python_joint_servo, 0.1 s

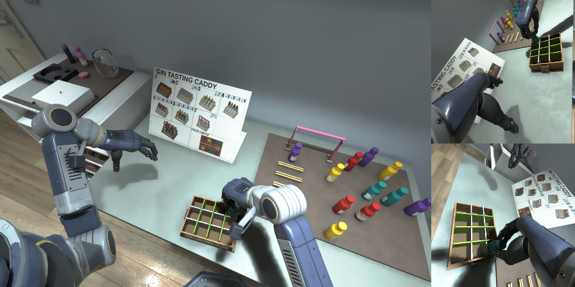R joints 6 -4 -32 117 10 -79 -20, 355 -16 110, 1 -1 -100, 69 72 0, 15, tips 15 28 124, 24 58 125, 6 58 125, -10 43 56, -22 42 51. L joints 43 29 -13 97 50 -115 -65, 428 300 183, 0 0 -100, -50 87 0, 96, tips 15 12 123, 21 -106 124, 4 -106 125, -13 -107 122, -28 -104 102. Torso joints 635. Base. Camera 108 10 710, 63 8 -78, 12 -99 0
right.servo_j([0.107, -0.065, -0.557, 2.049, 0.175, -1.385, -0.353])
right.gripper.move(0.015)
right.move_thumb(0.015, 0.028, 0.124)
right.move_index(0.024, 0.058, 0.125)
right.move_middle(0.006, 0.058, 0.125)
right.move_ring(-0.010, 0.043, 0.056)
right.move_little(-0.022, 0.042, 0.051)
left.servo_j([0.751, 0.509, -0.234, 1.685, 0.865, -2.014, -1.138])
left.gripper.move(0.096)
left.move_thumb(0.015, 0.012, 0.123)
left.move_index(0.021, -0.106, 0.124)
left.move_middle(0.004, -0.106, 0.125)
left.move_ring(-0.013, -0.107, 0.122)
left.move_little(-0.028, -0.104, 0.102)
torso.move(0.635)
base.move(0.000, 0.000, 0.000)

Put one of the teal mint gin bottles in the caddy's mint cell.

right.servo_j([0.107, -0.064, -0.557, 2.050, 0.175, -1.386, -0.352])
right.gripper.move(0.014)
right.move_thumb(0.015, 0.027, 0.124)
right.move_index(0.024, 0.060, 0.125)
right.move_middle(0.006, 0.059, 0.125)
right.move_ring(-0.011, 0.043, 0.055)
right.move_little(-0.021, 0.042, 0.051)
